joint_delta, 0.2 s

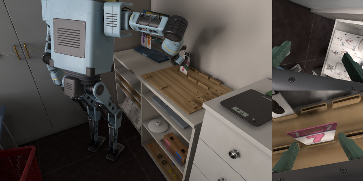R joints 97 103 -123 124 11 -46 98, 323 -565 859, 55 -36 -76, -55 -83 0, 85. L joints 1 26 -49 45 -136 -22 -115, 132 298 441, 55 -22 -80, 66 -48 58, 110. Torso joints 475. Base. Camera -882 -819 1435, 74 39 -55, 45 -89 -3

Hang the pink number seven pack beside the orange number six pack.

R500491495488495506509500 B500500500
